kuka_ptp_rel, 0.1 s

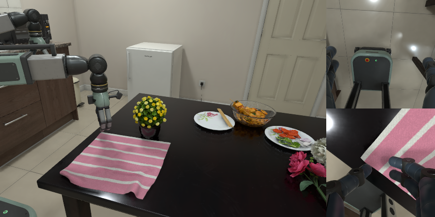R joints 56 92 81 0 -91 76, 329 -586 56, 0 0 -100, -67 -74 0, 26, tips 0 -22 146, 12 20 146, -12 21 146. L joints -25 104 189 0 -104 115, 586 -80 191, 0 0 -100, 0 -100 0, 126, tips 0 75 145, 12 -74 147, -12 -74 147. Torso joints 528. Camera -311 -1002 469, 88 24 -41, 28 -96 4

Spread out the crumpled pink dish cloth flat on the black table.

R: PTP_REL {A1 1.21, A2 0.73, A3 2.2, A4 -0.05, A5 -0.73, A6 -2.81}
R: GRIP(25.4)
